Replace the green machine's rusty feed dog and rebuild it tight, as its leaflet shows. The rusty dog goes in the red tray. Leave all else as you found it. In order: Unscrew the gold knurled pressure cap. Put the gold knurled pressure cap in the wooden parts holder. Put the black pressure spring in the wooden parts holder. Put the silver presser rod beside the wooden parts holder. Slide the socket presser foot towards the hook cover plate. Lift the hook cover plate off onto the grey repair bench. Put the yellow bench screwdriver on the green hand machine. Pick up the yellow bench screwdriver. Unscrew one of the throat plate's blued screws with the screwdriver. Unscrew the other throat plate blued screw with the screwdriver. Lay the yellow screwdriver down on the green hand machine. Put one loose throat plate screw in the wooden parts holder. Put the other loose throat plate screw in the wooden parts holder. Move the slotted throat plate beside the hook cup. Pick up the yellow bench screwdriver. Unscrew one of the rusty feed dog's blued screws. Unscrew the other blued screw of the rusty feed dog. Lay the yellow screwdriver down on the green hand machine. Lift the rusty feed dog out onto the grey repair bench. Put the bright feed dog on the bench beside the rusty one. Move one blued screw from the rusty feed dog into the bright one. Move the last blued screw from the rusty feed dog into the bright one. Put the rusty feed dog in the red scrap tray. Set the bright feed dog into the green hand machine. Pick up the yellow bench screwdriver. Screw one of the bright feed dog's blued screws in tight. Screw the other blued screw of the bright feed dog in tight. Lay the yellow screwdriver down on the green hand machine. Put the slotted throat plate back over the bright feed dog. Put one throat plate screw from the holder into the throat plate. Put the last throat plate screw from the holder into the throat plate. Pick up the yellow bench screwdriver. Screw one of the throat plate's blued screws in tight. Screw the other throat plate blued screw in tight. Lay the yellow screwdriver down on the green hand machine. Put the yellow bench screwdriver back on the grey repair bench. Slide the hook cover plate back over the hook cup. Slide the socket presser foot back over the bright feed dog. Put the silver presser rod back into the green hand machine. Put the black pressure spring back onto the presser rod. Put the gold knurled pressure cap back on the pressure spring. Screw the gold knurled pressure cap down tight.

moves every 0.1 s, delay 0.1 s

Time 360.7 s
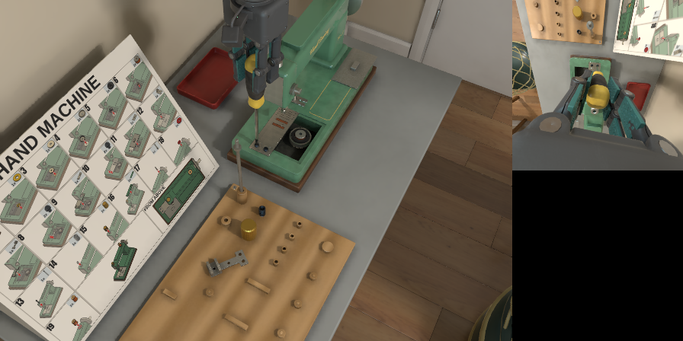C555 R498645406500600501415499552028e606592458

R500501499499450500500
R501501499500450500500
R501502499500450500500
R500500501500459500500
R500498501500483499500
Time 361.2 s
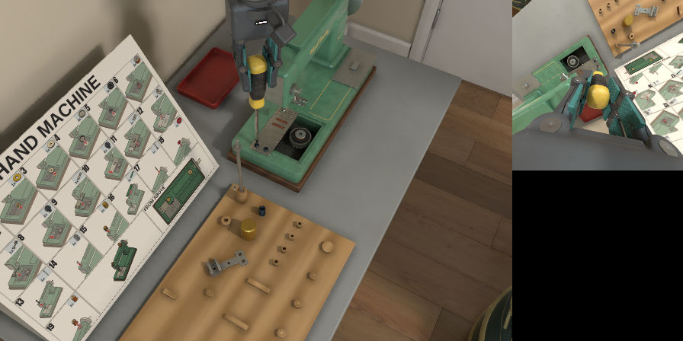C555 R499645406499600500406500465028e606596459

R500496500500508499500
R500495499500531500500e502489497
R501496499500545500500e503486497
R501497499500550500500
R500499499500551499500
